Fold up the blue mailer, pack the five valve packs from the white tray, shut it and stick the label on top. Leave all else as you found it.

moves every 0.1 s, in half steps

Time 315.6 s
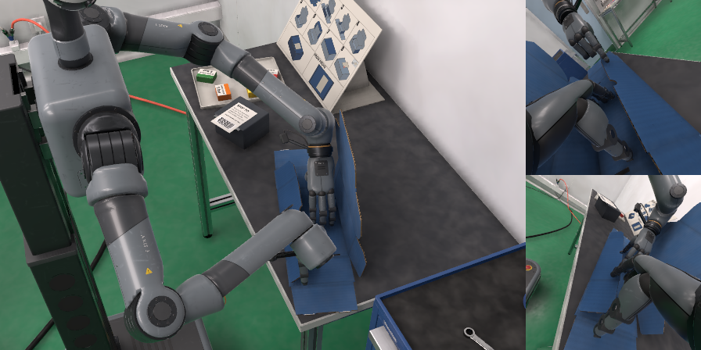C545 R519803486501600508507492599066t516487622i528595626m506544575r487540567e449743408 L528812536501600496493504600096t517512622i529397624m506392624r482393621e458727596

R509510500
R509510500 Lt501496501
R503502499500500500500 L499514502m500507502
hold
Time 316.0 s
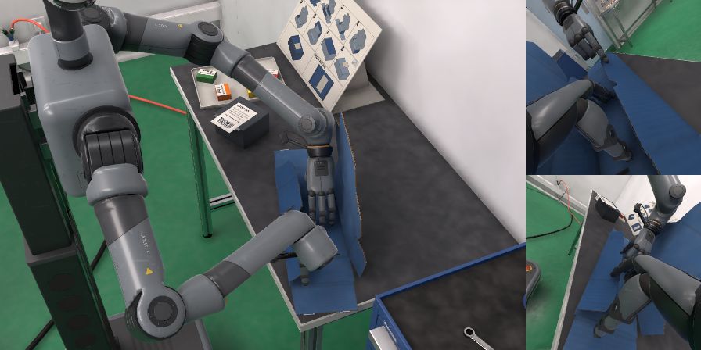C545 R519803486501600509506491599066t516487622i528595626m506544575r487540567e449743409 L528812535501600496493504600096t517512622i529397624m506393625r482393621e458727597

hold
R504504500497502501500i500497501 L499514502m500506501
hold
Lm500505501
Ri500498500
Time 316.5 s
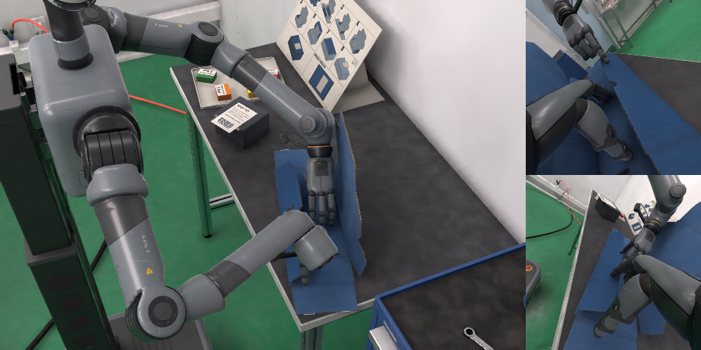C545 R519803486500600508507492599065t516487622i528594626m506544575r487540567e449743408 L528812535501600496493504600096t517512622i529397624m506394625r482393621e458727597

R503504499i500499500
Ri500500499
Ri500501500 Lt502496501
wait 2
Lm500504501
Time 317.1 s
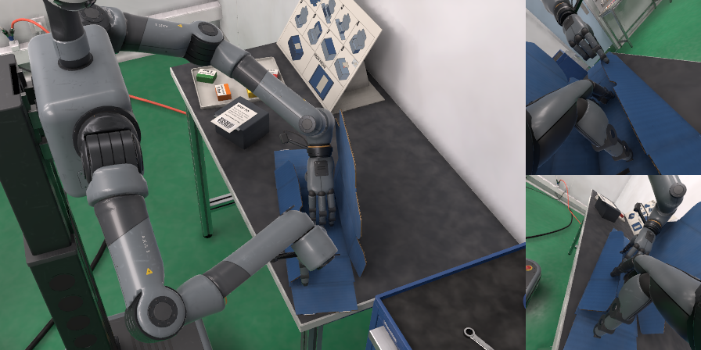C545 R519803486501600508507492599066t516487622i528596626m506544575r487540567e449743408 L528812535501600496493504600096t517512622i529397624m506394625r482393621e458727597

Ri500501499
Ri500502499
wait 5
Ri500501500
Lm500503501
Ri500501500
Ri500501500
Ri500500499
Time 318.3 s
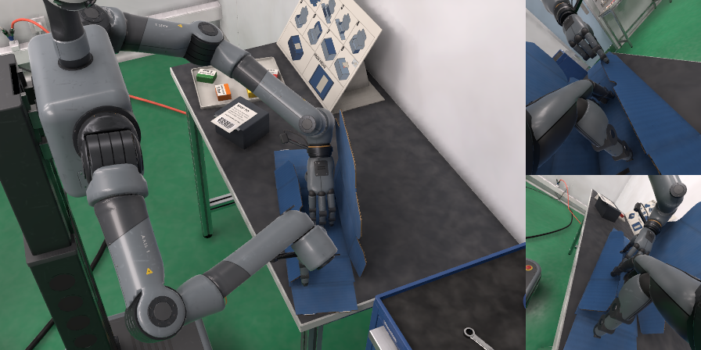C545 R519803486501600508507492599066t516487622i528596626m506544575r487540567e449743408 L528812535501600496493504600096t517512622i529396624m506393625r482393621e458727597

Ri500500499
Ri500499500
Ri500497501
Ri500496502 Lm500503501
Ri500497501
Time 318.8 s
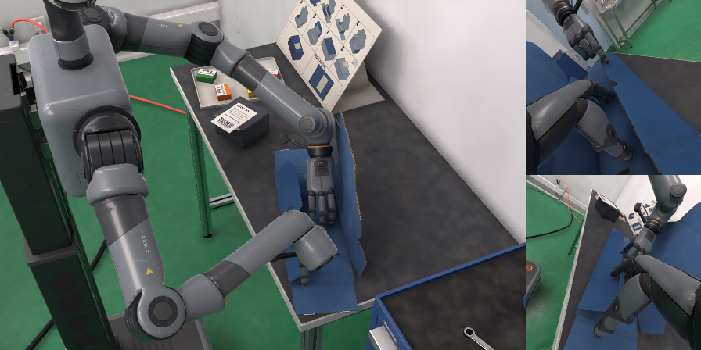C545 R519803486501600508507492599066t516487622i528596626m506544575r487540567e449743408 L528812535501600496493504600096t517511622i529396624m506393625r482393621e458727597

Ri500498500
Ri500499500
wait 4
Ri500499500
hold
Lm500502501
hold
hold
Lm500502500
hold
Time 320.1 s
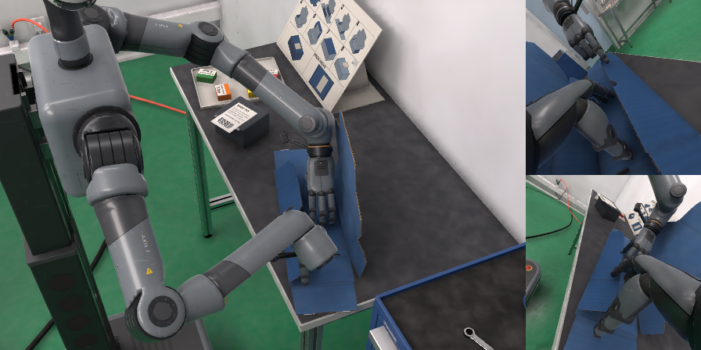C545 R519803486501600508507492599066t516487622i528596626m506544575r487540567e449743408 L528812536501600496493504600096t517511622i529395624m506393625r482393621e458727597

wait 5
Lm500502501
hold
hold
Ri500498500
hold
Ri500498501 Lm500502502
Ri500497501
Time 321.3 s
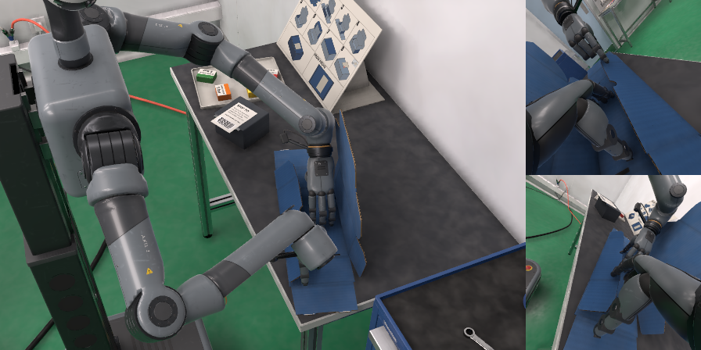C545 R519803486501600508507492599066t516487622i528596626m506544575r487540567e449743408 L528812536501600496493504600096t517511622i529395624m506393624r482393621e458727597

hold
hold
R504506500i500498500
R506508501i500499500 Lm500502500
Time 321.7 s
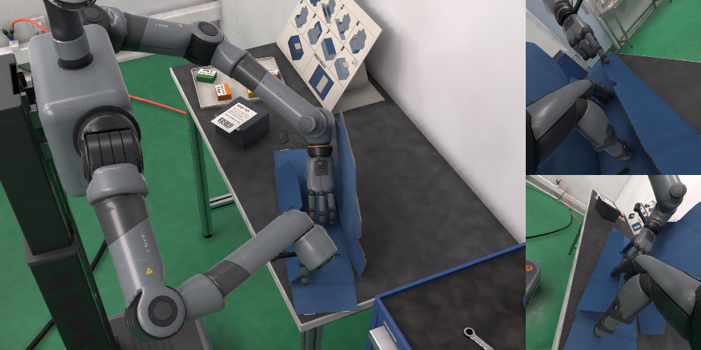C545 R519803486501600508507492599066t516487622i528595626m506544575r487540567e449743409 L528812536501600496493505600096t517511622i529395624m506393625r482393621e458727597

R510510503 L500514500
R511512505
R504502500500500500500
R501502498498502499500 Lt502497501
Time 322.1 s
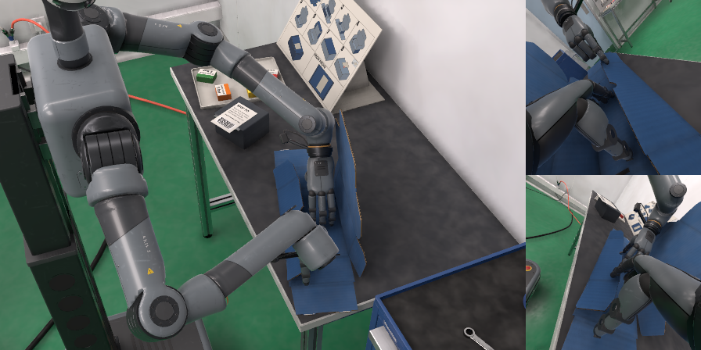C545 R519803486500600509506491599065t516487622i528594626m506544575r487540567e449743409 L528812535501600496493504600096t517511622i529395624m506393625r482393621e458727596

L499512502
R504504500497502501500
Ri500501500
Lt502497500
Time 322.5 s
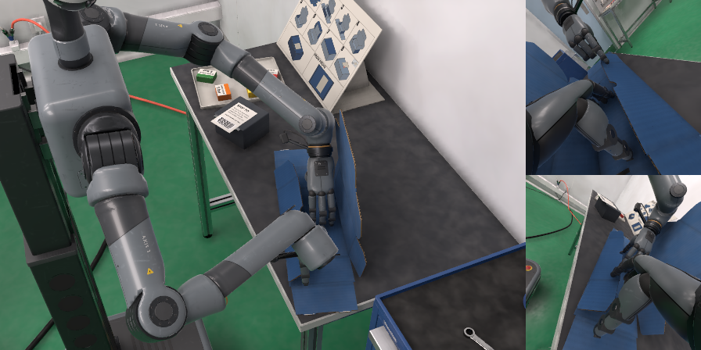C545 R519803486501600508506492599066t516487622i528595626m506544575r487540567e449743409 L528812535501600496493504600096t517511622i529395624m506393625r482393621e458727597

R504504502
R504504502498502499500
L499514502t502496501
R504504502
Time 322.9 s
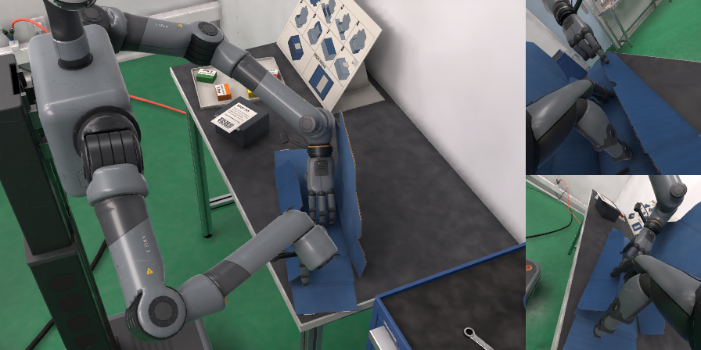C545 R519803486501600508507492599066t516487622i528595626m506544575r487540567e449743409 L528812536501600496493504600096t518511621i529395624m506393625r482393621e458727597

hold
Lt501496501
Ri500502499
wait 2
Ri500502500 Lm500502500
hold
Ri500500501
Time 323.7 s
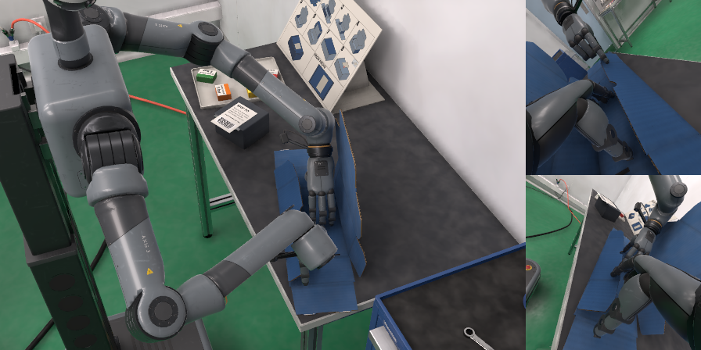C545 R519803486501600508507492599066t516487622i528595626m506544575r487540567e449743409 L528812536501600496493504600096t517511621i529395624m506393624r482393621e458727596

Ri500501500
Lm500502501
Ri500502499
hold
Ri500503499
Lm500502501
Ri500502500
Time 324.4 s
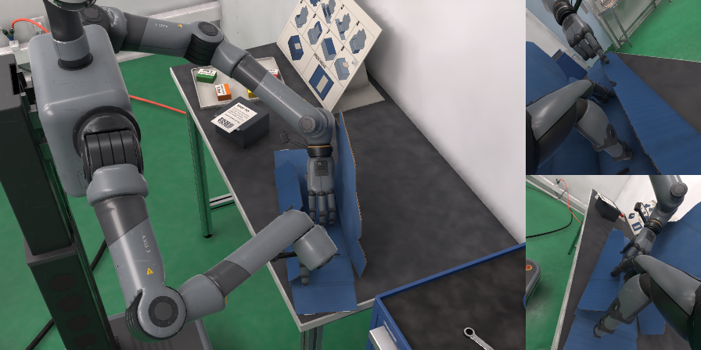C545 R519803486501600508507492599066t516487622i528596626m506544575r487540567e449743409 L528812536501600496493504600096t517511621i529395624m506393624r482393621e458727596

Ri500501500
hold
R504502502
R502496501496502500500
R497492501
R488488501
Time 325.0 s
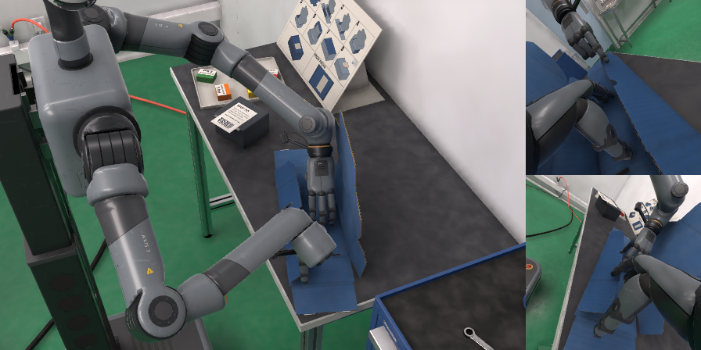C545 R519802486501600506507494600067t516487622i528597626m506544575r487540567e449742408 L528812536501600496493504600096t517511621i529395624m506393624r482393621e458727597

R478488500i500499500 Lt500496501
R470490498 Lm500503501
R467494499 L499512502
R466498501
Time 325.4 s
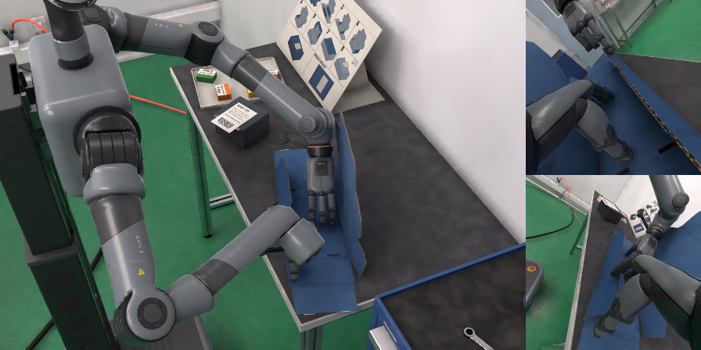C545 R512800486501600506507494600066t516487622i528596626m506544575r487540567e444740405 L528812536501600496493504600096t517511621i529395624m506393624r482393621e458727597

R466502501
R467504499i500499500
R470506494i501505499
R471510487i501509498
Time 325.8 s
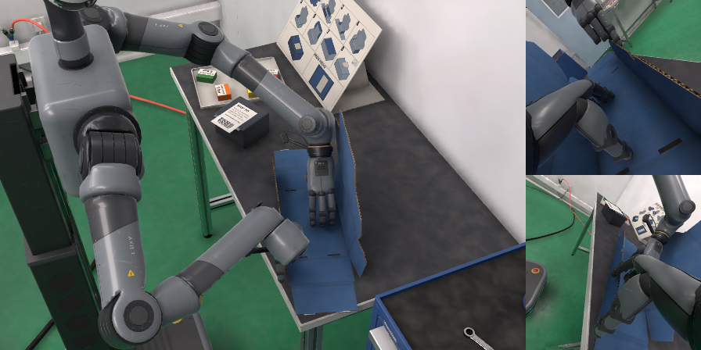C545 R505800486501600506508494600066t516487622i528596625m506544575r487540567e439738403 L528812536501600496493504600096t517511622i529395624m506393624r482393621e458727597

R472510479
R478512473i501505499
R487510478
R495506488
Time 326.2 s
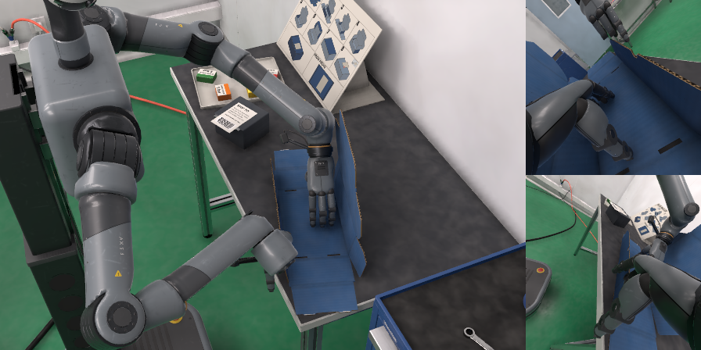C545 R499802481501600506508494600071t516487622i529606624m506544575r487540567e433735400 L528812536501600496493504600096t517511622i529395624m506393624r482393621e458727597

hold
hold
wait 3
R504502500
hold
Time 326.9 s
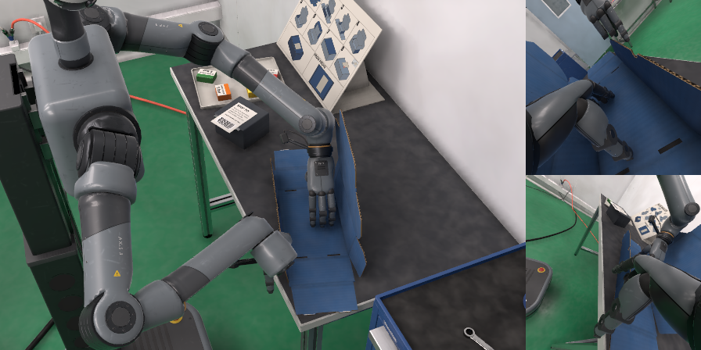C545 R499802480501600506508494600071t516487622i529605624m506544575r487540567e433735400 L528812536501600496493504600096t517511622i529395624m506393625r482393621e458727597

R502502501500502500500
R502502501 Lm500502502
hold
hold
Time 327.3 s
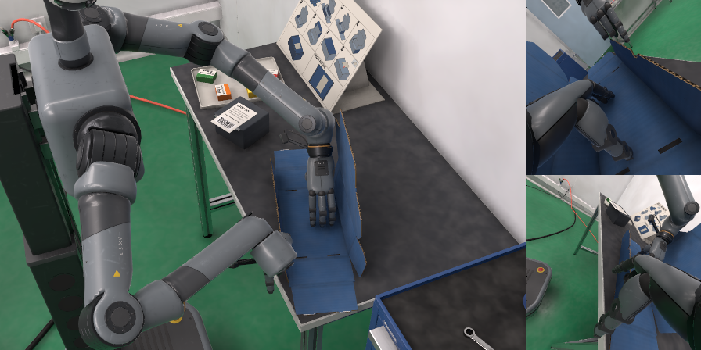C545 R499802480501600506508494599071t516487622i529605624m506544575r487540567e432735400 L528812536501600496493504600096t517510622i529395624m506393625r482393621e458727597

Lm500502501
Lm500502500
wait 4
Lm500502500
hold
hold
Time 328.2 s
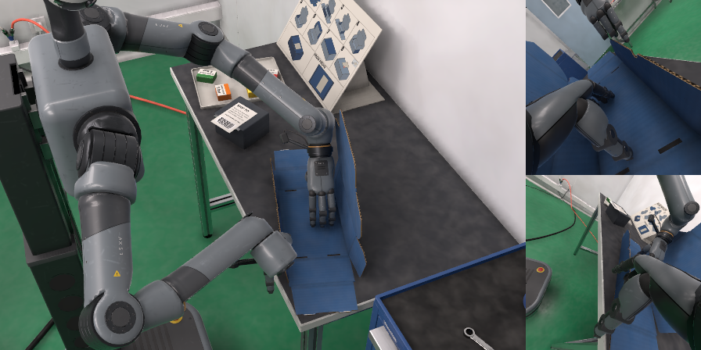C545 R500802480501600506508494599071t516487622i529605624m506544575r487540567e432735400 L528812536501600496493504600096t517511622i529395624m506393624r482393621e458727597

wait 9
Lm500503501
hold
hold
hold
hold
hold
Lm500503502
hold
hold
hold
hold
Lm500502500
hold
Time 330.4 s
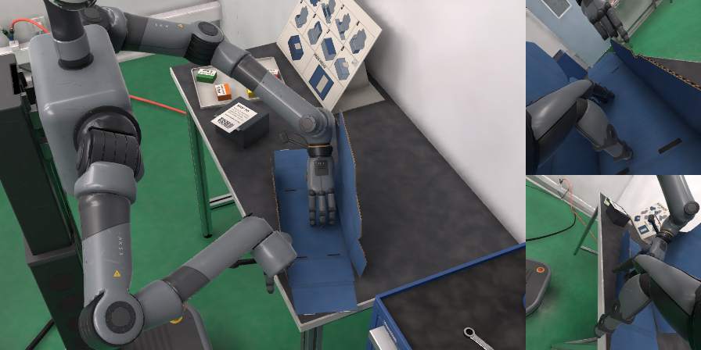C545 R499802480501600506508494599071t516487622i529605624m506544575r487540567e432735400 L528812536501600496493504600096t517511622i529395624m506393625r482393621e458727597

hold
hold
Lt500497501
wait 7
Lt499497500
hold
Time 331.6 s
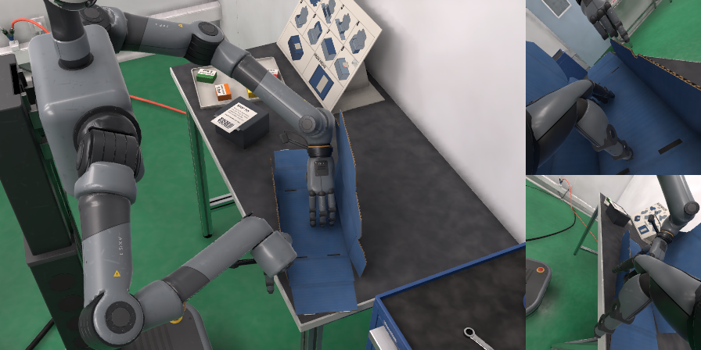C545 R499802480501600506508494599071t516487622i529605624m506544575r487540567e432735400 L528812535501600496493504600096t517511622i529395624m506393625r482393621e458727597

R502502492498502499500
R502506479496506495500 Lt500496501
R504512466495510493500
R504518457492512489500
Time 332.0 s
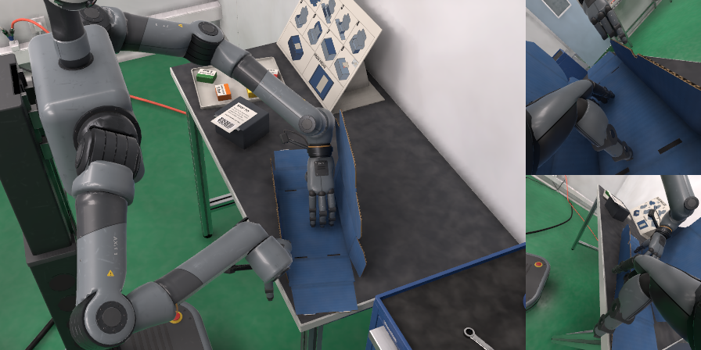C545 R500804475506600503514497599071t516487622i529605624m506544575r487540567e429734399 L528812535501600496493504600096t517511621i529395624m506393625r482393621e458727597

R507522456491516487500
R508526462491516487500 Lt500496501
R513526471495514488500
R516526481496510489500
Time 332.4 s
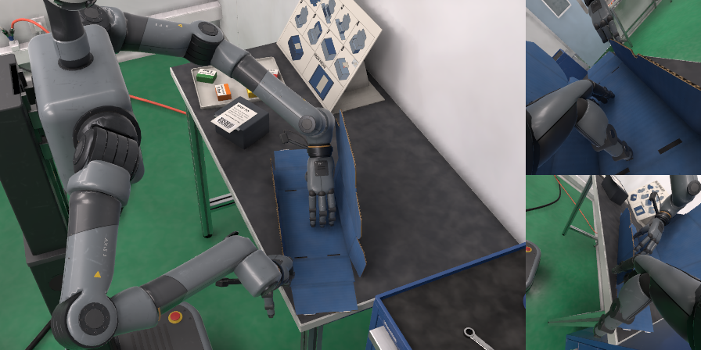C545 R502809467515599497524500597071t516487622i529605624m506544575r487540567e422733399 L528812535501600496493504600096t517511622i529395624m506393625r482393621e458727597

R523518489
R534506495
R539502498500498500500
R540500500500496500500
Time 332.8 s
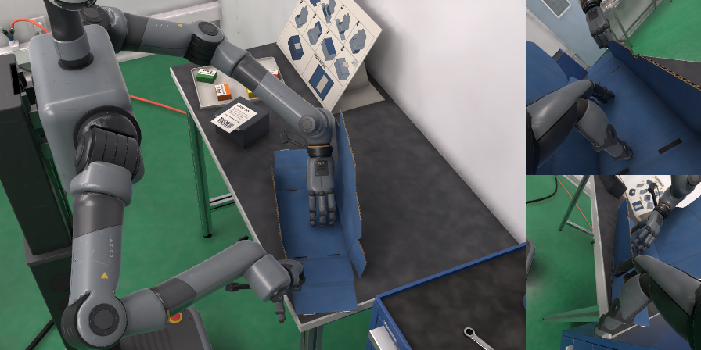C545 R509811466517599496524500597071t516487622i529605624m506544575r487540567e425736400 L528812535501600496493504600096t517511622i529395624m506393625r482393621e458727597

R538500504
R538500508500498500500
R541502516501492503500 Lm500501500
R545502521501486507500
